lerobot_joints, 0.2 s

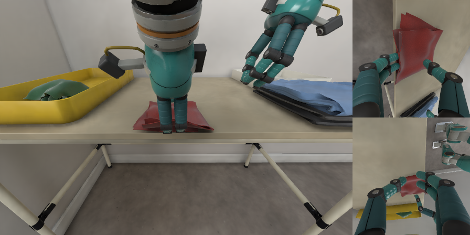R joints 96 78 -62 117 104 -73 -115, 459 -156 106, -1 34 -94, -100 8 4, 20, tips 0 -19 145, 12 18 147, -12 18 147. L joints 111 37 -87 131 52 -96 -57, 421 8 47, 55 0 -84, 84 7 54, 50, tips 0 34 146, 12 -33 147, -12 -33 146. Torso joints 386. Base. Head 0 29. Camera 187 0 157, 88 0 -48, 0 -100 0
{"right_j1.pos": 95.6, "right_j2.pos": 77.8, "right_j3.pos": -61.7, "right_j4.pos": 116.7, "right_j5.pos": 103.9, "right_j6.pos": -73.3, "right_j7.pos": -114.8, "right_grip.pos": 16, "right_thumb_x.pos": 0.0, "right_thumb_y.pos": -18.7, "right_thumb_z.pos": 145.4, "right_index_x.pos": 11.5, "right_index_y.pos": 18.1, "right_index_z.pos": 146.7, "right_middle_x.pos": -11.5, "right_middle_y.pos": 18.3, "right_middle_z.pos": 146.8, "left_j1.pos": 111.1, "left_j2.pos": 37.1, "left_j3.pos": -86.8, "left_j4.pos": 130.5, "left_j5.pos": 52.1, "left_j6.pos": -96.4, "left_j7.pos": -56.7, "left_grip.pos": 40, "left_thumb_x.pos": 0.0, "left_thumb_y.pos": 34.0, "left_thumb_z.pos": 145.8, "left_index_x.pos": 11.5, "left_index_y.pos": -33.4, "left_index_z.pos": 146.8, "left_middle_x.pos": -11.5, "left_middle_y.pos": -32.7, "left_middle_z.pos": 146.4, "t1.pos": 386.0, "forward.pos": 0.0, "left.pos": 0.0, "turn_left.pos": 0.0, "pan.pos": 0.1, "tilt.pos": 28.6}

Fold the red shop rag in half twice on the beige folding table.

{"right_j1.pos": 95.6, "right_j2.pos": 77.8, "right_j3.pos": -61.7, "right_j4.pos": 116.7, "right_j5.pos": 103.9, "right_j6.pos": -73.3, "right_j7.pos": -114.8, "right_grip.pos": 16, "right_thumb_x.pos": 0.0, "right_thumb_y.pos": -18.8, "right_thumb_z.pos": 145.3, "right_index_x.pos": 11.5, "right_index_y.pos": 18.0, "right_index_z.pos": 146.7, "right_middle_x.pos": -11.5, "right_middle_y.pos": 19.1, "right_middle_z.pos": 146.9, "left_j1.pos": 111.3, "left_j2.pos": 37.2, "left_j3.pos": -86.6, "left_j4.pos": 130.5, "left_j5.pos": 52.5, "left_j6.pos": -96.4, "left_j7.pos": -56.9, "left_grip.pos": 40, "left_thumb_x.pos": 0.0, "left_thumb_y.pos": 34.1, "left_thumb_z.pos": 145.8, "left_index_x.pos": 11.5, "left_index_y.pos": -33.5, "left_index_z.pos": 146.8, "left_middle_x.pos": -11.5, "left_middle_y.pos": -32.8, "left_middle_z.pos": 146.3, "t1.pos": 385.9, "forward.pos": 0.0, "left.pos": 0.0, "turn_left.pos": 0.0, "pan.pos": 0.1, "tilt.pos": 28.7}
